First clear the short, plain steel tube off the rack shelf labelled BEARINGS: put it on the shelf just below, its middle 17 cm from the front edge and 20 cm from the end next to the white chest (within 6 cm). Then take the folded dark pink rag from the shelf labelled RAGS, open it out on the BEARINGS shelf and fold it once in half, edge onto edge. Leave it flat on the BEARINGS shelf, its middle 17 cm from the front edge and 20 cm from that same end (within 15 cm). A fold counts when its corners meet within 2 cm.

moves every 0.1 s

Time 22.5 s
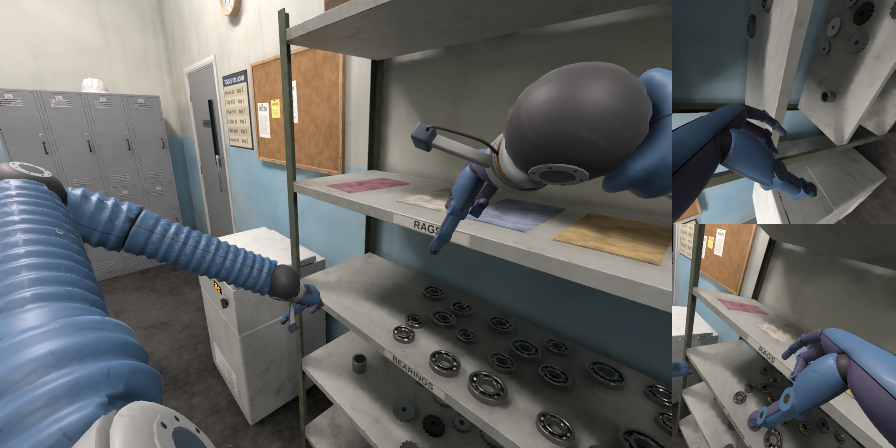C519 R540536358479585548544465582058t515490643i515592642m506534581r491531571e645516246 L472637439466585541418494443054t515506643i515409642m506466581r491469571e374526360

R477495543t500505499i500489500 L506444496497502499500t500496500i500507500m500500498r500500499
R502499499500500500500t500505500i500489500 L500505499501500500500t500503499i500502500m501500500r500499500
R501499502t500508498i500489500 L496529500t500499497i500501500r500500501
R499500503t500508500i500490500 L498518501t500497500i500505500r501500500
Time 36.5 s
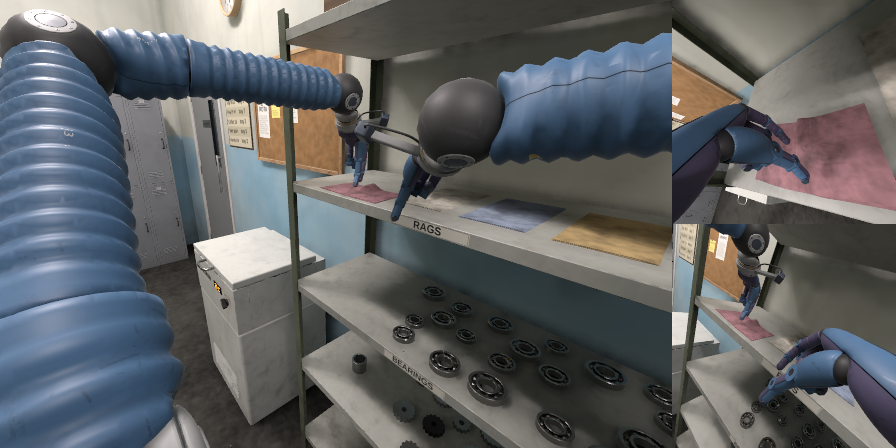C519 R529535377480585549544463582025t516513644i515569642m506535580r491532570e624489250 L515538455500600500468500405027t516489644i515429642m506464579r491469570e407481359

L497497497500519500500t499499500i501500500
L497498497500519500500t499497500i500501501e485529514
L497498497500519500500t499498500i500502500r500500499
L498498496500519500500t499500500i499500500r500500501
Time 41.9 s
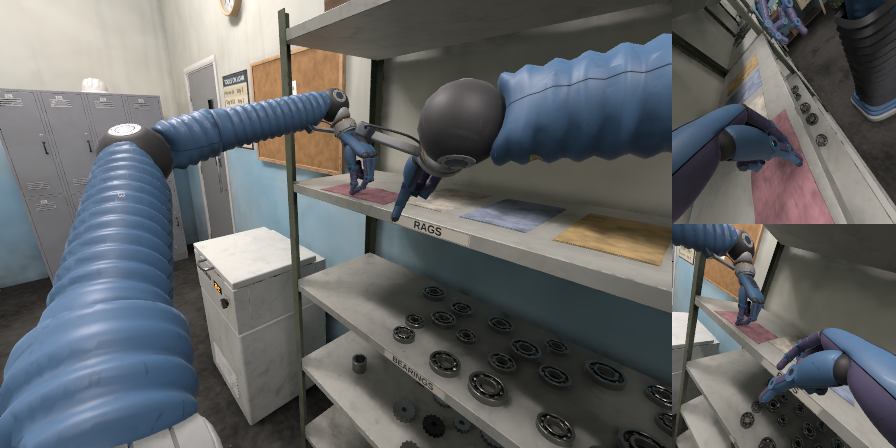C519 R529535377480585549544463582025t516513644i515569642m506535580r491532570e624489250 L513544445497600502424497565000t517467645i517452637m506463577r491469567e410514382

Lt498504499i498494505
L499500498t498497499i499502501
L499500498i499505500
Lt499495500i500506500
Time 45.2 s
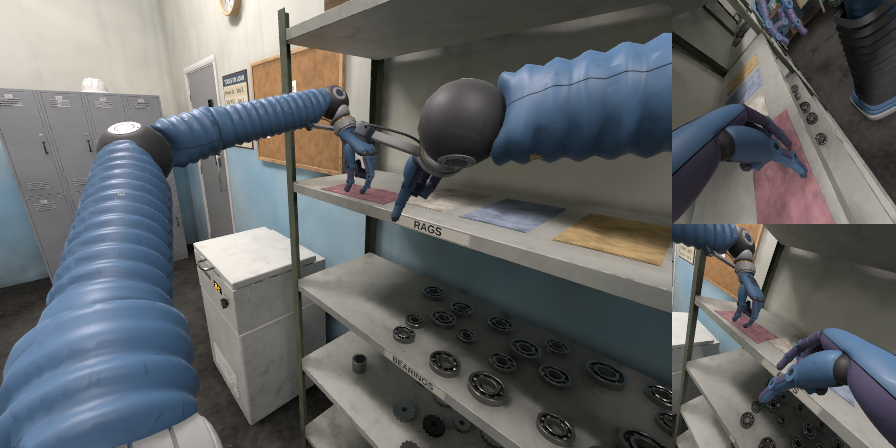C519 R529535377480585549544463582025t516513644i515569642m506535580r491532570e624489250 L512542445497600503424496565018t516483645i515433642m506466580r491469570e411513382

L499498500
L499498500
L499498499501500501500
L499498499
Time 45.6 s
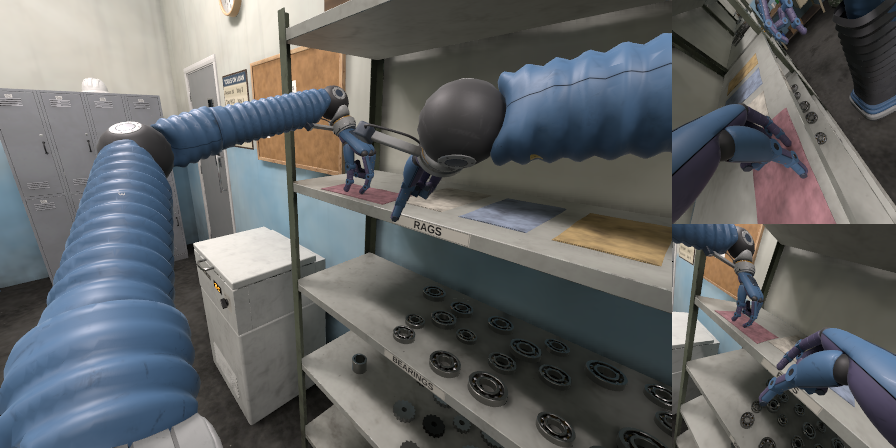C519 R529535377480585549544463582025t516513644i515569642m506535580r491532570e624489250 L512543446497600503424496565018t516483645i515433642m506466580r491469571e411513382

L499498499
L499498499
L499499499
L499500499
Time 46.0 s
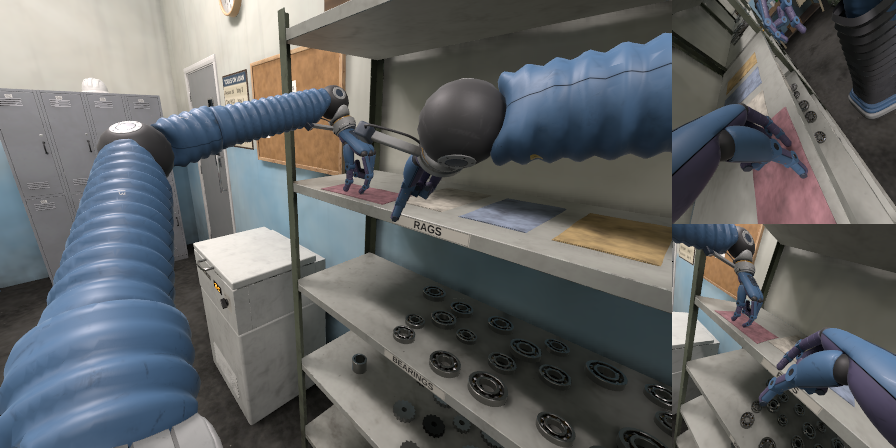C519 R529535377480585549544463582025t516513644i515569642m506535580r491532570e624489250 L512543446496600504424495565018t516483645i515433642m506466580r491469571e411513382

L499502499501500501500
L499502499
L500501498
hold
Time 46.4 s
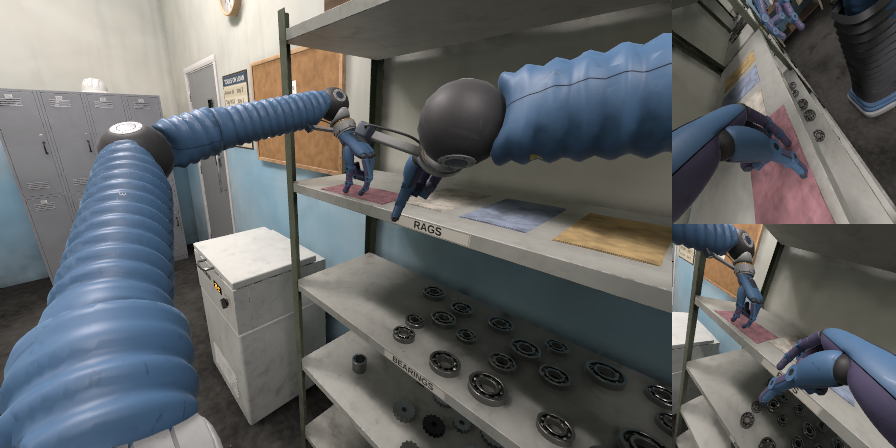C519 R529535377480585549544463582025t516513644i515569642m506535580r491532570e624489250 L511544447495600504424493565018t516483645i515433641m506466580r491469571e411513382

L499500498i500500501
Lt498502500
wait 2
L500501498499500499500
L499501499499500498500t498500499i500501500
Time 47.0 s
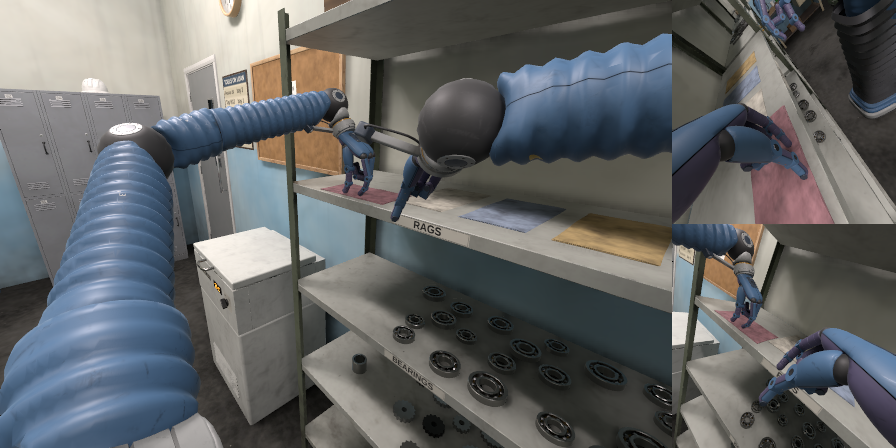C519 R529535377480585549544463582025t516513644i515569642m506535580r491532570e624489250 L511544447496600503424495565019t516485645i515434642m506466580r491469571e411514382

Lt499496500i500504499
Lt500484501i501514496m501499497r500499497
L500500498t500474500i502523492m501500496r500500496
Lt500472499i502522492m501500496r500500496
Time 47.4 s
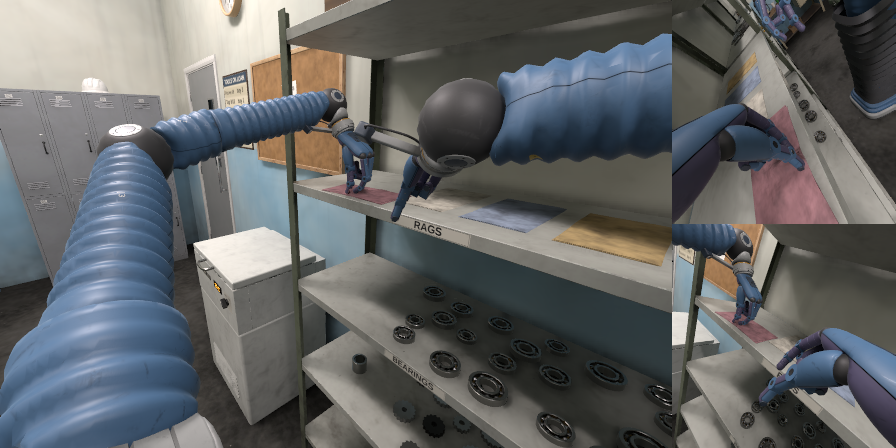C519 R529535377480585549544463582025t516513644i515569642m506535580r491532570e624489250 L511544447497600503424495565000t517469645i516452637m506465577r491468567e410514382

Lt500480498i501512496m500500496r500499496
Lt499487498i501506499m500500497r500499497
L500501498500500501500t499492499i500502501m500501498r500500499
Lt498506499i499491505m500501504r500501506
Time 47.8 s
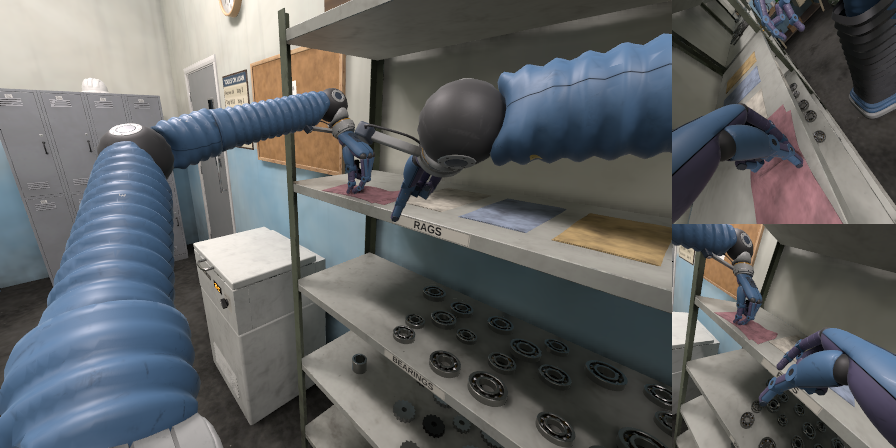C519 R529535377480585549544463582025t516513644i515569642m506535580r491532570e624489250 L511544447496600503424495565000t516468645i516451638m506464576r491467564e411514382

Lt498507500i498490505
L500500498501500500500t498504499i499494503
L500500498501500501500i499499501
Lt499495500i500503499
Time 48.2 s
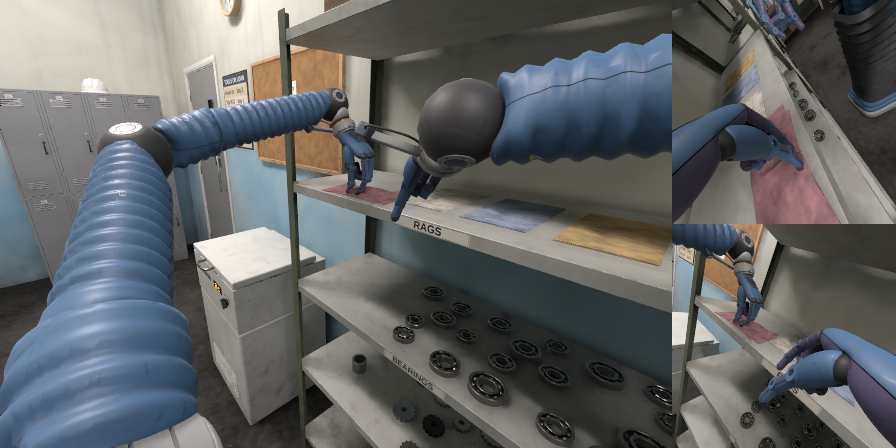C519 R529535377480585549544463582025t516513644i515569642m506535580r491532570e624489250 L511544447495600504424493565002t516472644i515445642m506465579r491468570e411514382

L500500498501500501500t500485499i502513495m500501498r500500497
L500500498501500501500t501474497i503522490m500500496r500500496
Lt501469495i503523488
Lt501469495i503523488m501500496r500499496
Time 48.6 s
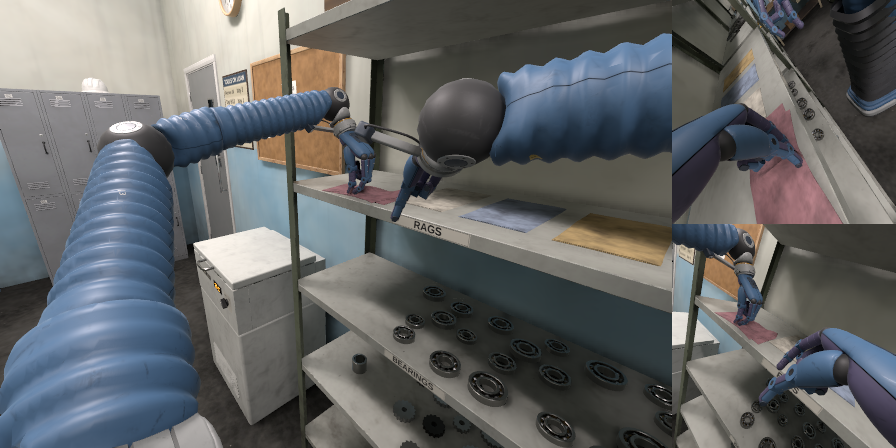C519 R529535377480585549544463582025t516513644i515569642m506535580r491532570e624489250 L511544447494600505424492565000t516468644i516451640m506464576r491468567e411513382

L501498498
L501496498m500500496r500499497
L502492499499500499500r500499497
L502488500499500498500r500499497
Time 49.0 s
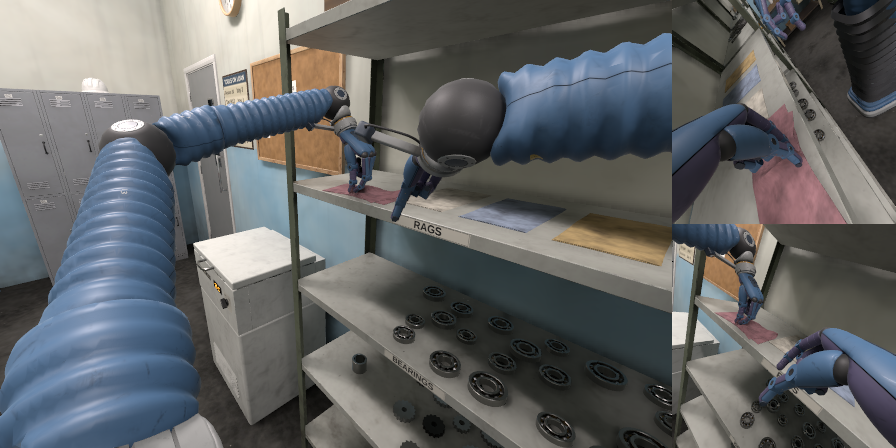C519 R529535377480585549544463582025t516513644i515569642m506535580r491532570e624489250 L512543447494600505424493565000t516467644i516451640m506463575r491467562e412513382

L502487500499500498500m501500496r500499497
L502488500499500498500r500499497
L502490499r500499498
L501493499t501470495m500500496r500498498
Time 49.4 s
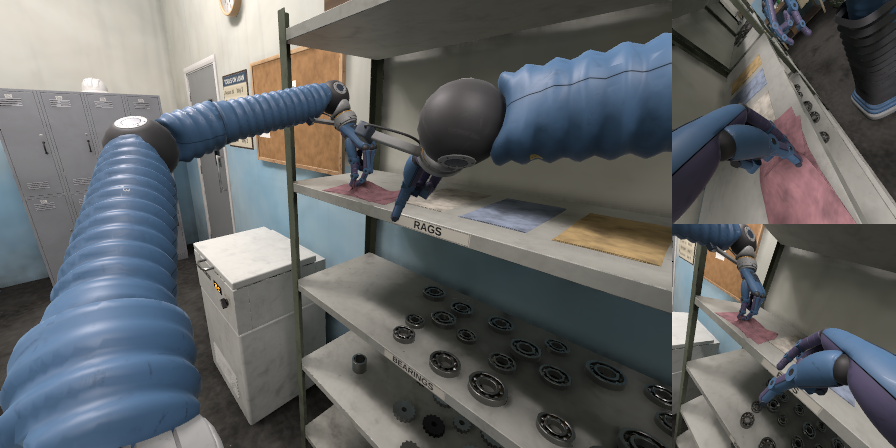C519 R529535377480585549544463582025t516513644i515569642m506535580r491532570e624489250 L513539448497600503424496565000t516467644i516451640m507463574r491465558e413511382

hold
hold
Lm500500496
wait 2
Lm501500496
hold
L500497498500500499500
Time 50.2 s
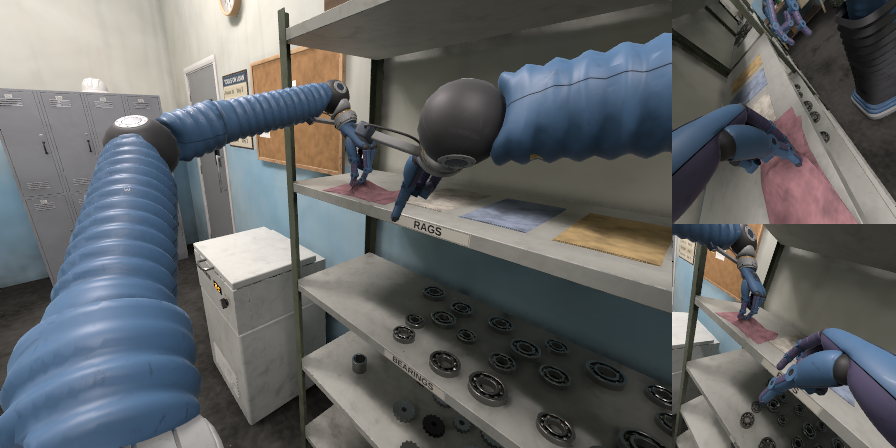C519 R529535377480585549544463582025t516513644i515569642m506535580r491532570e624489250 L513539448497600503424496565000t516467644i516450640m507463570r491464557e414511382

L501496499501499498500
L503494501503498496500
L505490502506497492500
L507488504507496489500
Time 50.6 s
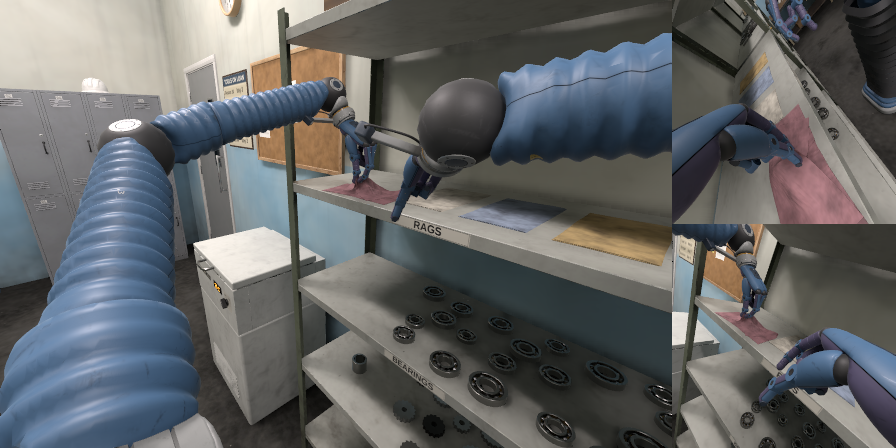C519 R529535377480585549544463582025t516513644i515569642m506535580r491532570e624489250 L515536450506599509421499562000t516467644i516450640m507463570r491464557e411512382

L509488506508496488500
L511490508509496488500
L514491509509496489500
L515493510508496490500
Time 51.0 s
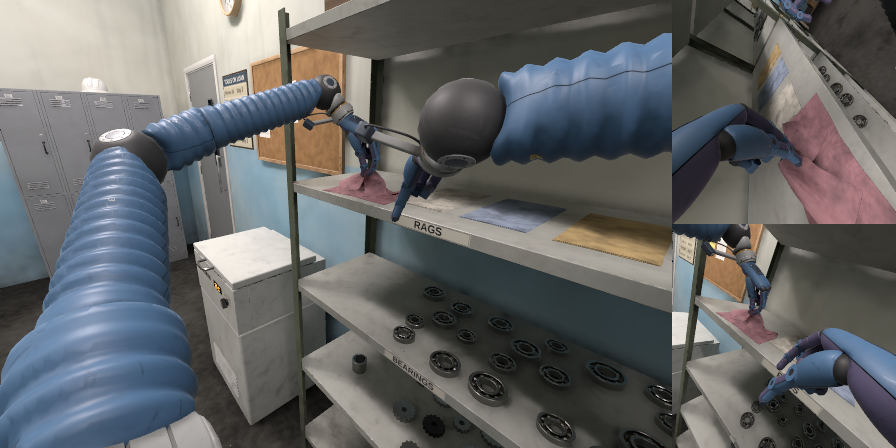C519 R529535377480585549544463582025t516513644i515569642m506535580r491532570e624489250 L521533455521595521418505557000t516467644i516450640m507463570r491464557e408516382

L515495510506496491500
L513497508505497492500
L509497505504498494500
L505498502503499497500
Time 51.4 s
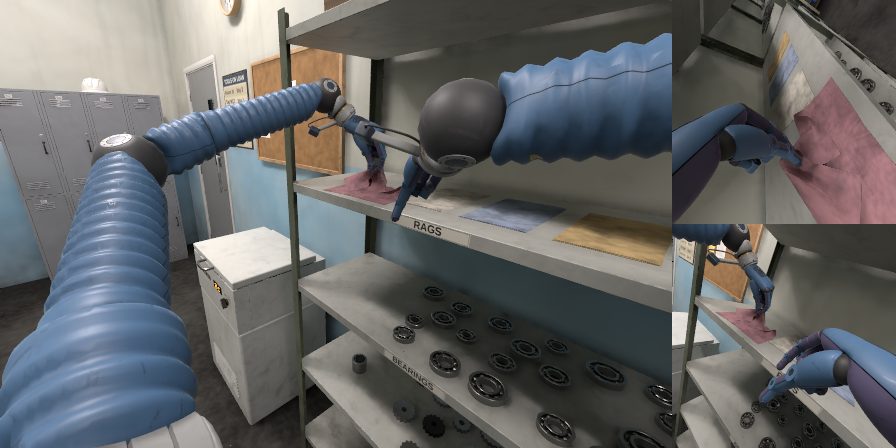C519 R529535377480585549544463582025t516513644i515569642m506535580r491532570e624489250 L527532460529591528417509554000t516467644i516450640m507463570r491464557e407518382

hold
hold
L500498498500500499500
hold
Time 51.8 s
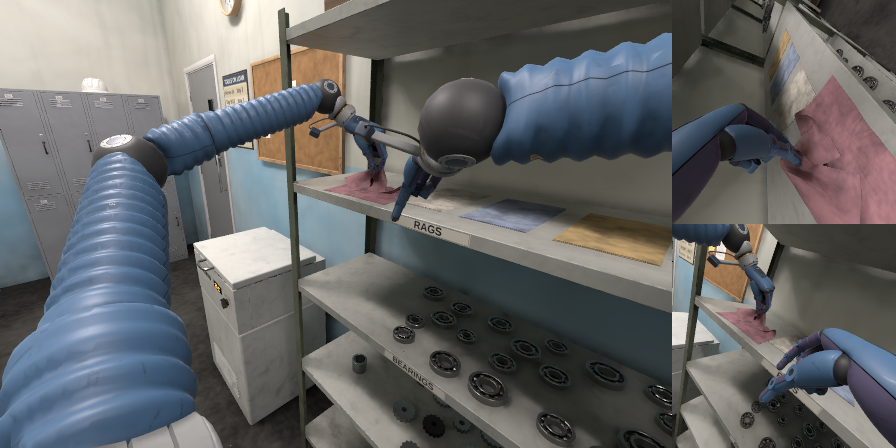C519 R529535377480585549544463582025t516513644i515569642m506535580r491532570e624489250 L527532460530591529417510554000t516467644i516450640m507463570r491464557e407519382

hold
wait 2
Rt499498500i500503500 L501500499
Rt499495500i500506500 L503503500
Rt499493499i500508500 L505508501
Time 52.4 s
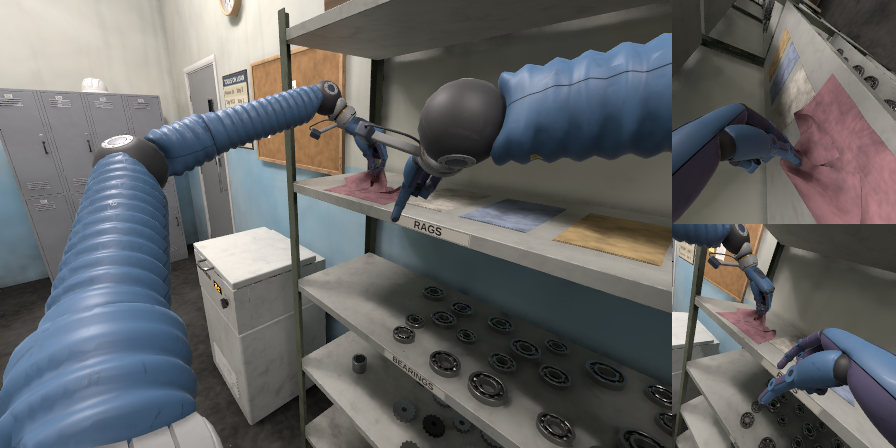C519 R529535377480585549544463582029t516510644i515572642m506535580r491532570e624489250 L528533461530591529417510554000t516467644i516450640m507463570r491464557e407519383

L506510502i503523489
L505509502t500481498i501514493m500501499r500502503
L503505501t499501500i500498499m500503504r500502506
L501502500t500514500i500487501m500505507r500504510
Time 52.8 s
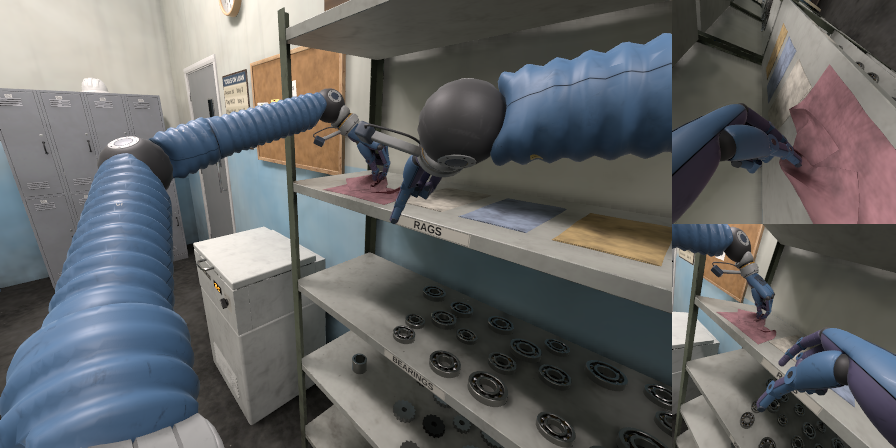C519 R529535377480585549544463582035t515505644i515578642m506534580r491532570e624489250 L530538462530591529417510554000t516466644i515449640m506464572r491466561e408520383

Lt499517500i500485502m500503506r500501507
L500497497m500502505r500502506
L499496497t498505500i500496501m500500503r500501504
L497493498
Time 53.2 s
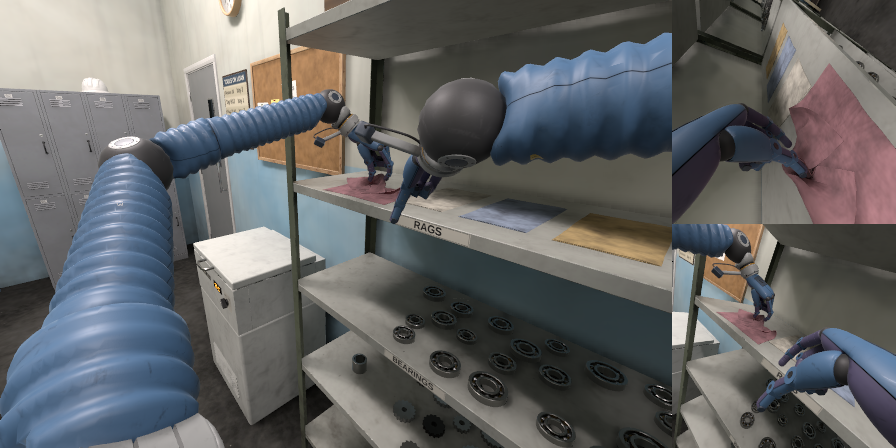C519 R529535377480585549544463582036t515505644i515578642m506534580r491532570e624489250 L530538462530591529417510554016t516482645i515434642m506468576r491469570e409520383

L495490498t499500500i500501500
L493488498499499500500
L491487498498497500500t499502500i500498500m501499502
L489488497496494500500t498506499i500494500
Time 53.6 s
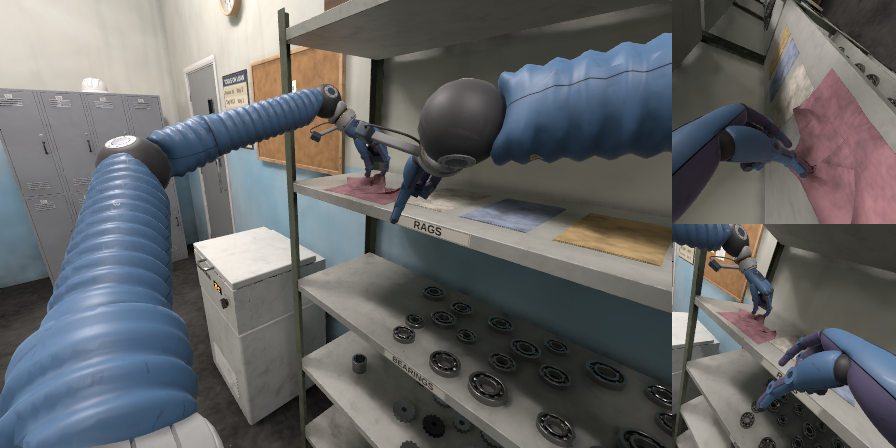C519 R529535377480585549544463582036t515505644i515578642m506534580r491532570e624489250 L527534462529591528416511552016t516482645i515435642m506468577r491469571e408519383

L489490495494490499500t498509499i500491500
L488493494492487499500t498512499i500490500m500499502
L488495494491486499500m500499502
L488496494491486499500m500499502
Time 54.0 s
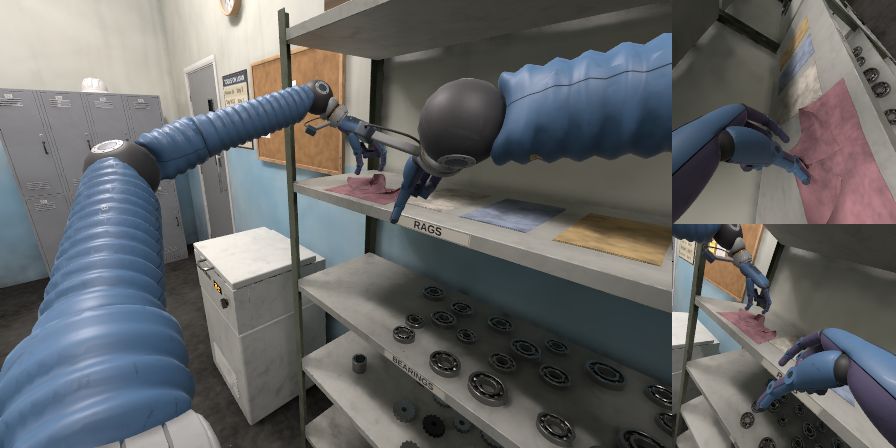C519 R529535377480585549544463582036t515505644i515578642m506534580r491532570e624489250 L522532461526594523408517535033t516493644i515423642m506467578r491469571e403521381

L488496494490485499500m500499502
L488495494490485498500
L488495494491485499500e490505496
L488496494491485499500
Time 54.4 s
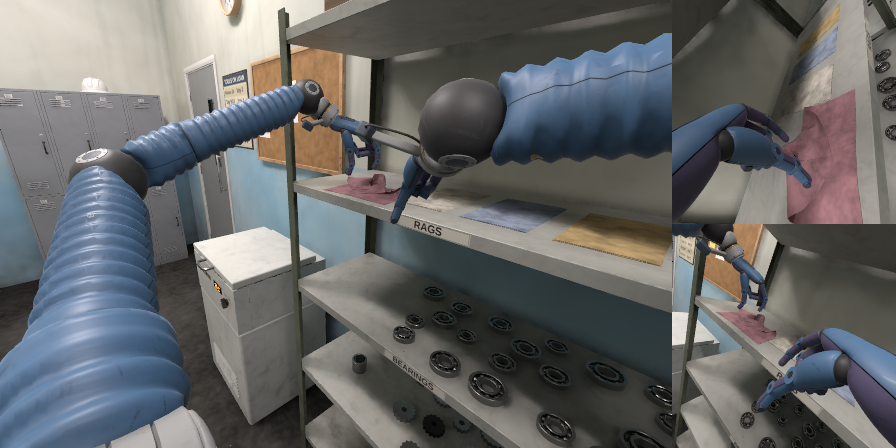C519 R530535377480585549544463582036t515505644i515578642m506534580r491532570e624489250 L517531459524596514403522511036t516495644i515422642m506467579r491469571e397524379

R500498499 L488496493490485498500
R499499507 L486497494491485498500
R497501517 L484499495493485498500
R495503531501500499500 L480503496496485497500
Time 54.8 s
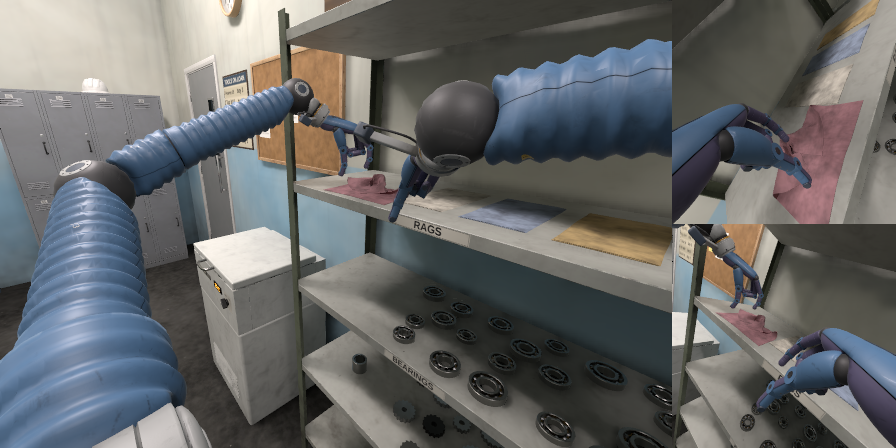C519 R529535380480585549544463582036t515505644i515578642m506534580r491532570e622490253 L512530457524597508404525489036t516495644i515422642m506466580r491469571e391531377

R493505543502500499500 L478506495498485496500
R493505548502500499500 L477508495501485495500
R494504548503500499500 L477509495502485495500
R495504547503500499500 L477509495503484495500e512588510
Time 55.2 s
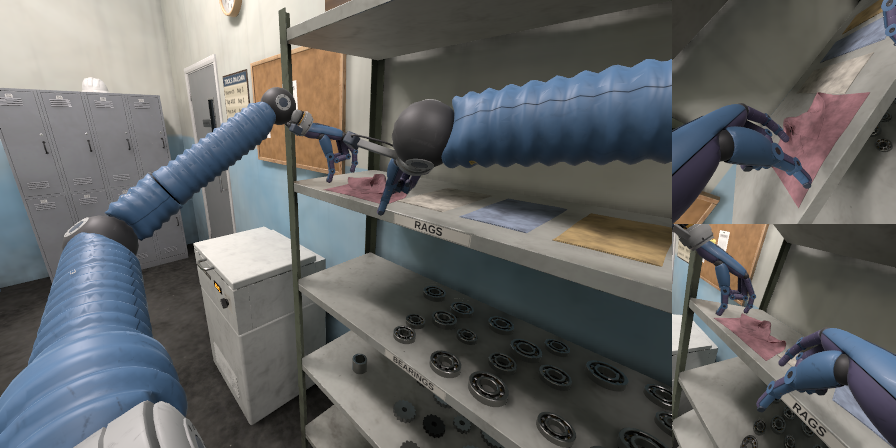C519 R527538401482584551543460581036t515505644i515578642m506534580r491532570e614495265 L502535456530595513412532465036t516495644i515422642m506466580r491469571e388561379

R495504546 L476509495503484495500e514580504
R496502536502500499500 L475509494503484496500e515570500
R497501523 L477508494502485496500
R499499510 L482505495502488497500
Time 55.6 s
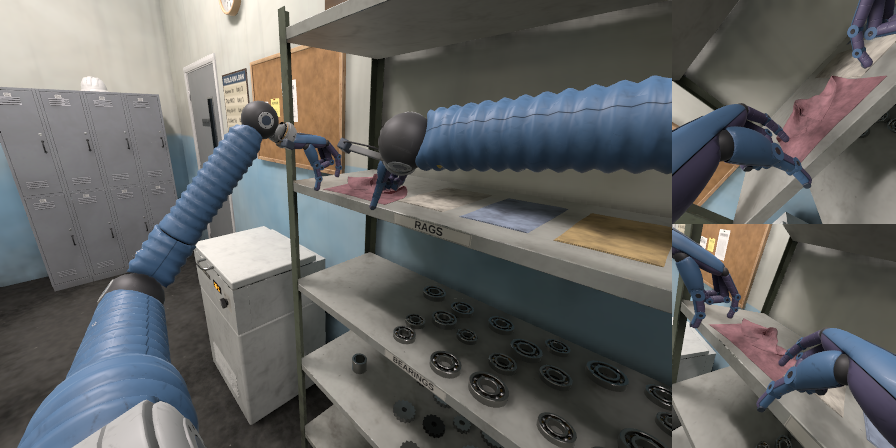C519 R525541417482584552543459581036t515505644i515578642m506534580r491532570e606500274 L492539455533591524426540447036t516495644i515422642m506466580r491469571e394590379

R500498502 L487503496501492498500
L493501497
hold
R500498499 L500499499501500501500
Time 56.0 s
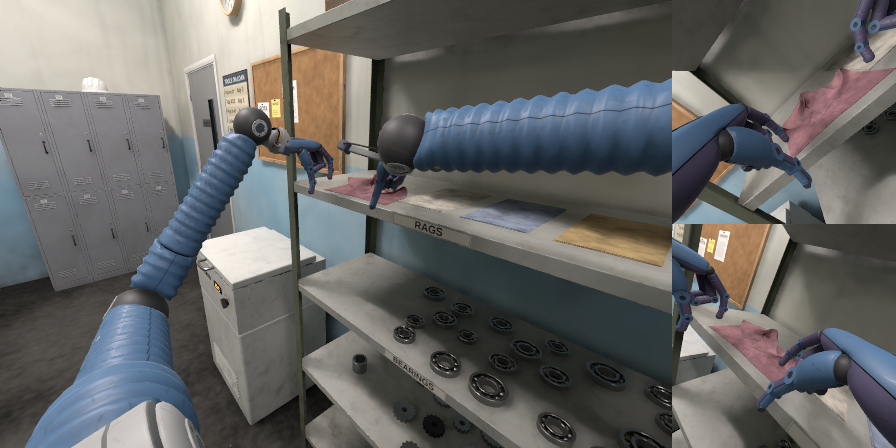C519 R525541419483583553543458580036t515505644i515578642m506534580r491532570e605501275 L488541455533591527430542442036t516495644i515422642m506466580r491469571e395596379

R499498499501500500500
R499498498 L500498498500500500500
hold
hold
hold
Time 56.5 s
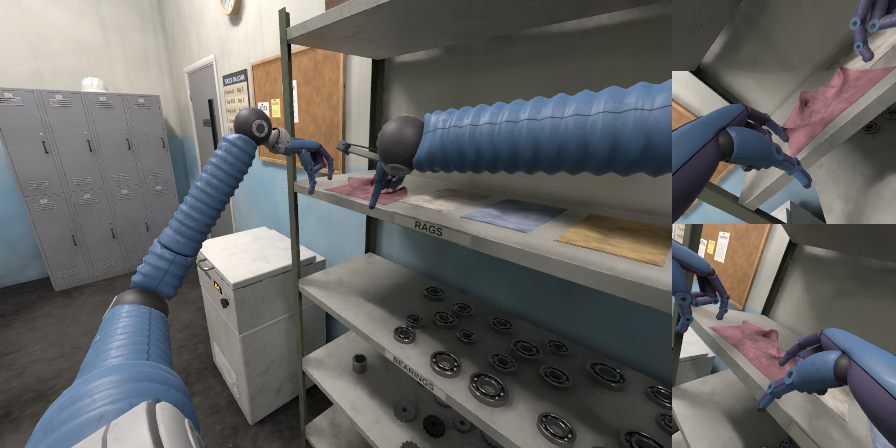C519 R525541419483583553543458580036t515505644i515578642m506534580r491532570e605501275 L488541455533591527430542442036t516495644i515422642m506466580r491469571e395596379

L500497498
R501498498
hold
hold
hold
